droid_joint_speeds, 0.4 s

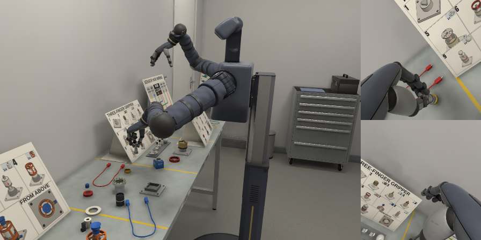R joints 98 42 -51 113 -104 115 -119, 475 -181 508, 0 0 -100, 100 0 0, 96, tips 15 -12 123, 21 106 124, 4 106 125, -13 107 122, -28 104 102. L joints 53 58 -74 129 30 -75 73, 467 198 144, 2 -1 -100, -100 1 -2, 2, tips 15 -38 124, 24 -53 126, 7 -58 125, -10 -42 56, -22 -42 51. Torso joints 810. Base. Camera -96 1400 632, 26 -93 -26, -96 -28 2

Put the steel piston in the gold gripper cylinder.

[0.00, 0.00, 0.00, 0.01, 0.00, 0.00, 0.00, 0.00, 0.000, 0.000, 0.000, 0.000, 0.000, 0.000, 0.000, 0.000, 0.000, 0.000, 0.000, 0.000, 0.000, 0.000, 0.000, 0.04, -0.47, -0.20, 0.18, -0.08, -0.08, -0.28, 1.00, 0.000, 0.000, 0.000, 0.000, 0.000, 0.000, 0.000, 0.000, 0.000, 0.000, 0.000, 0.000, 0.000, 0.000, 0.000, 0.003, 0.000, 0.000, 0.000]
